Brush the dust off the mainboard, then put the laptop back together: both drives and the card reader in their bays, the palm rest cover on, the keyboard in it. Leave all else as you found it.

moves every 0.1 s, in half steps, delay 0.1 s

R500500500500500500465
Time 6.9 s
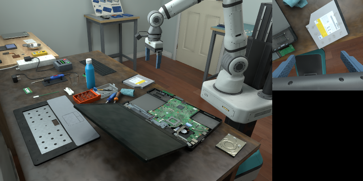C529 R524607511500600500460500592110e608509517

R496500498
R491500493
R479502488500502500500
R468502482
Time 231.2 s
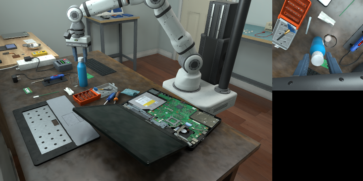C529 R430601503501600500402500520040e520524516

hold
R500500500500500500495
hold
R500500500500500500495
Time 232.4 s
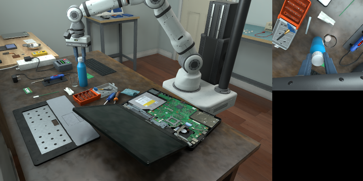C529 R430602503501600500402501520027e520524516

R502496498
R504496498
R506494497500498502500
R511494495500496502500
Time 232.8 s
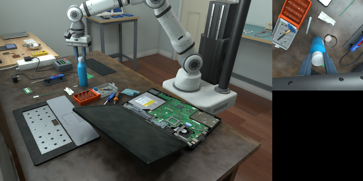C529 R431601503501600501402500520027e521523516

R513496495500496500500
R517496496498496500500
R517498496498494500500
R517498496500494500500
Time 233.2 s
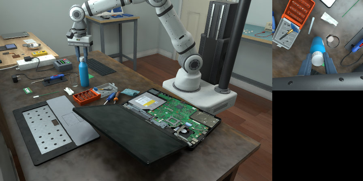C529 R434601502500600500401500516027e524521516

R515500494500496498500
R517498494500494500500
R517498494500494500500
R517498494500494500500
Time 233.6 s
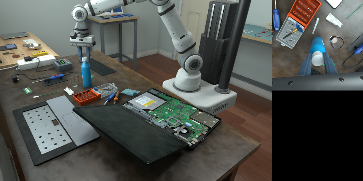C529 R437601501500600500401500512027e527519515

R515498496500496500500
R515500496500496500500
R510502497500496500500
R506504499
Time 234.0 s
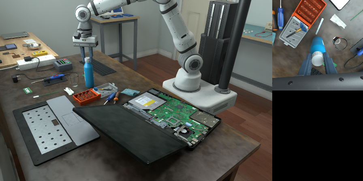C529 R440601500500600500400500508027e529518515

R504502500
R502502500
hold
R500502498
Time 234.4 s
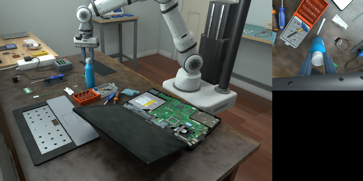C529 R441602500500600500400500508027e529518515

hold
hold
R500500500
hold
